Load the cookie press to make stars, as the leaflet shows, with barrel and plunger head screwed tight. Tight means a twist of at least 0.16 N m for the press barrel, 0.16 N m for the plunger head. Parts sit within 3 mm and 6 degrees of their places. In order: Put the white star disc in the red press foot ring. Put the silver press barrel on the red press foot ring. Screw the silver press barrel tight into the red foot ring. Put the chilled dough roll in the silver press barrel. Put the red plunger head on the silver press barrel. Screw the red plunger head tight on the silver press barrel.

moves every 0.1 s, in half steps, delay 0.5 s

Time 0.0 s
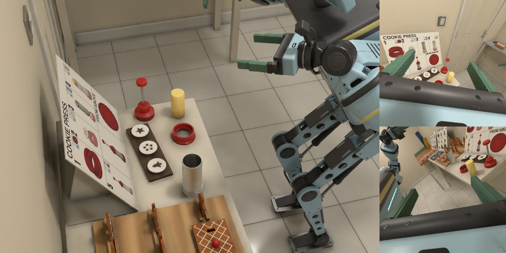C545 R528722614490518402407532515110e576763707 L534678489410518539541503591110e635713432

hold
B502501505
B508503517
B516506533
B524509548
B529511560
B532512567
B533513570
B532513568
B529512561
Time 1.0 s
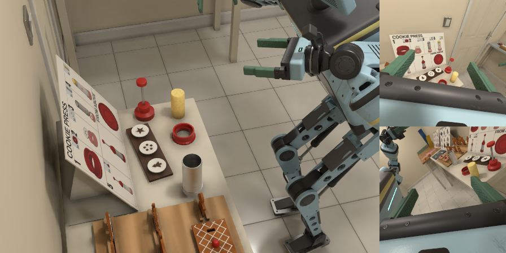C545 R520722602499518402406532507110e560763698 L537678478407518531532503595110e643713430

B524509550
B517506536
B509503519
hold
hold
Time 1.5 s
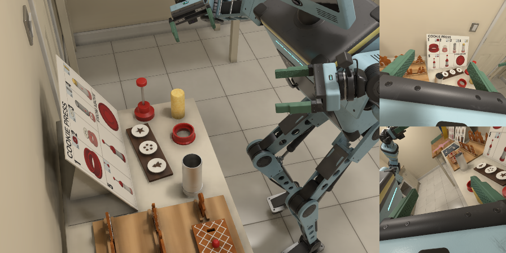C545 R502722562524518404407532483110e518763666 L550678446402518508508502600110e664714427

hold
hold
hold
hold
hold
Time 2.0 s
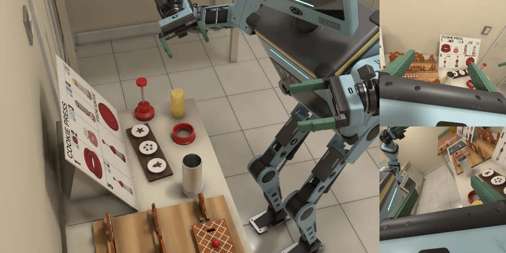C545 R500722551530518406408532477110e508763655 L555678439402518501501502600110e670713427

hold
B502505500
B505513500
B508520500
B509521500
B507516499
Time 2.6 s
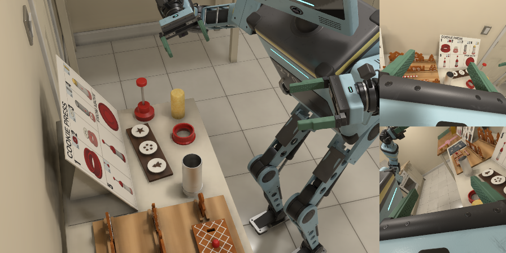C545 R500722551530518406408532477110e508763655 L555678439402518501501503600110e670713427

B503507499
hold
hold
hold
hold
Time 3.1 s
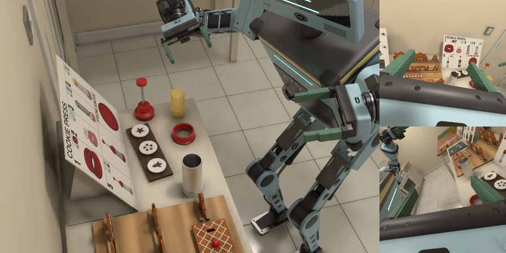C545 R502722541530518406408532477110e509763646 L557679429402518501501502600110e672713417

hold
hold
hold
hold
hold
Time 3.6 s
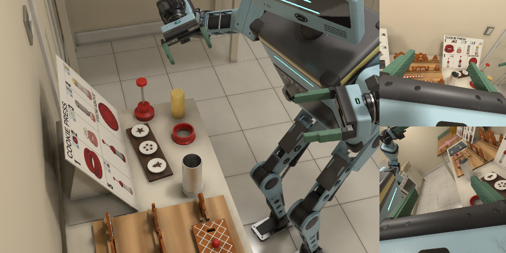C545 R502722542530518406408532477110e510763646 L556678430402518501501502600110e672713417

hold
L499500497502500501500
L501502491503498502500
L501504482506498501500
L500506477508498502500
L499510469511498504500
L499512467514496504500
L496516463516496505500e492534493
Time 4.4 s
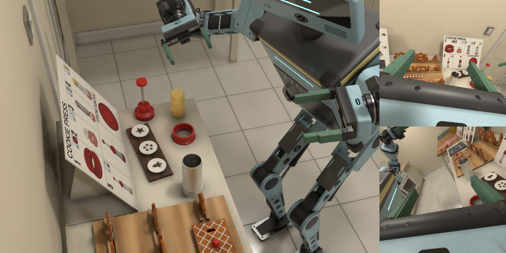C545 R502722542530518406408532477110e510763646 L556678429402518501501502600110e672714417

L494520459519498504500e484544491
L488524458520498505500e478548490
L482530459520498505500e476550490
L476534462523500504500e473550491
L468538467524502503500e462550489
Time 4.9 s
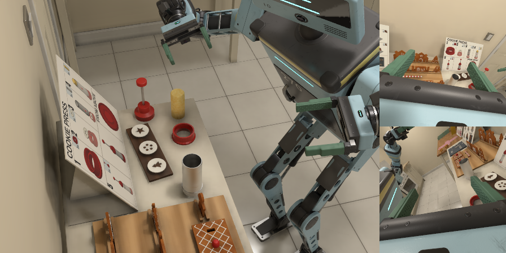C545 R502722542530518406408532477110e510763646 L556681422401515500499492600110e670722416

L458544473525504501500e453552489
L447548483525506501500e446552489
L439548494525508501500e441548491
L429550507524510498500e431544492
L418550521521512496500
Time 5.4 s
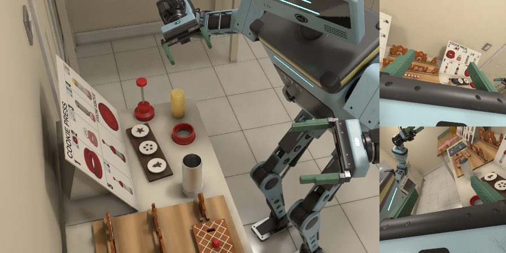C545 R502722542530518406408532477110e510763646 L552688411401511502499472596110e663735413

L409548537519516495500
L404546553517518491500e409522497
L399544568513518489500e409512500
L399540584511520490500e405504504
L399538601506522490500e400500508
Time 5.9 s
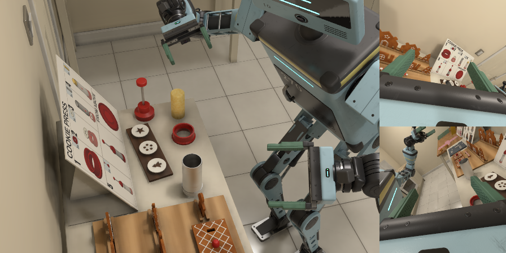C545 R502722542530518406408532477110e509763646 L535702410401510512506451587110e645747411

L402534612501522487500e398488512
L409532623495522485500e400480516
L418530628490522485500e403470519
L426534633488522486500e407464524
L434534631483520485500e411456529
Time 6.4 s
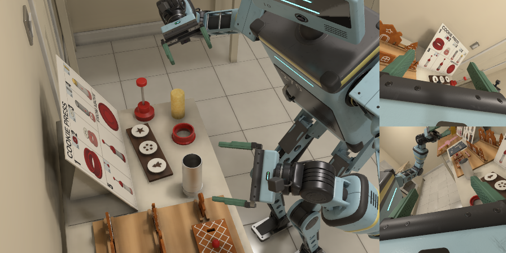C545 R502722542530518406408532477110e510763646 L508713428406516531516439578110e619751411

L446534626480518486500e416452532
L455536620478516487500e423450536
L462540612474514489500e428446539
L469540600471514490500e437444540
L476542588470512492500e443446541
